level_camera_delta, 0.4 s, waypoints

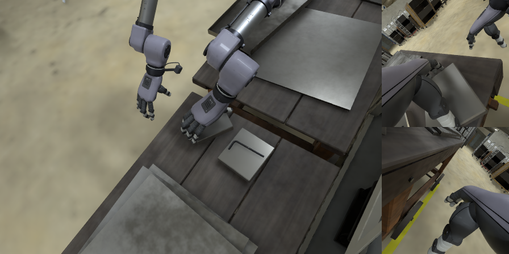R -259 743 482, 0 100 0, -60 0 -80, 96, tips 15 -12 123, 26 105 124, 5 106 125, -16 106 122, -40 102 103. L -66 656 349, 1 100 0, 93 -1 36, 96, tips 15 29 114, 28 -120 115, 5 -123 114, -17 -119 114, -42 -113 95. Base. Camera 1390, -16 88 45, 98 18 0

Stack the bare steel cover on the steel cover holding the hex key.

R499500500 L500500500500499500500t500494504i500501500m500501501r500501502l500500501 B500500500
